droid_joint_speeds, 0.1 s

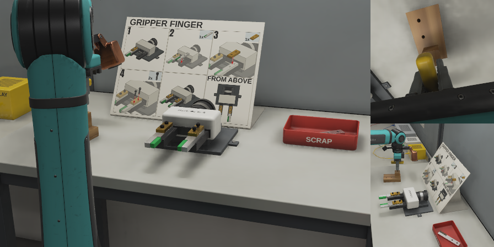R joints -22 3 98 1 81 35, 631 236 101, -3 0 -100, 23 97 -1, 17. Base. Camera -666 -395 536, 91 25 -34, 26 -97 -2

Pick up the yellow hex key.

[0.02, -0.05, -0.26, 0.00, 0.28, -0.11, 1.00, 0.000, 0.000, 0.00]
